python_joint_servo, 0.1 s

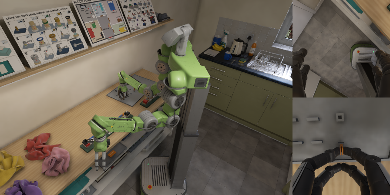R joints 36 -6 40 69 133 131 -49, 418 -438 906, 0 0 -100, -83 56 0, 0, tips 18 -7 145, 18 9 146, -18 4 146, -18 -5 145. L joints 29 2 93 24 75 -165 136, 480 422 1146, 0 0 -100, 0 -100 0, 126, tips 18 74 147, 18 -74 147, -18 -74 147, -18 74 147. Torso joints 818. Base. Camera 311 1092 2068, -6 -80 -60, -100 4 5
right.servo_j([0.623, -0.100, 0.703, 1.212, 2.314, 2.283, -0.858])
right.gripper.move(0.000)
right.move_thumb(0.018, -0.007, 0.145)
right.move_index(0.018, 0.009, 0.146)
right.move_middle(-0.018, 0.004, 0.146)
right.move_ring(-0.018, -0.005, 0.145)
left.servo_j([0.513, 0.036, 1.615, 0.414, 1.310, -2.877, 2.368])
left.gripper.move(0.126)
left.move_thumb(0.018, 0.074, 0.147)
left.move_index(0.018, -0.074, 0.147)
left.move_middle(-0.018, -0.074, 0.147)
left.move_ring(-0.018, 0.074, 0.147)
torso.move(0.818)
base.move(0.000, 0.000, 0.000)

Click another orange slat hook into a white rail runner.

right.servo_j([0.621, -0.117, 0.747, 1.217, 2.276, 2.339, -0.892])
right.move_thumb(0.018, 0.020, 0.129)
right.move_index(0.018, -0.030, 0.117)
right.move_middle(-0.018, -0.033, 0.117)
right.move_ring(-0.018, 0.031, 0.118)
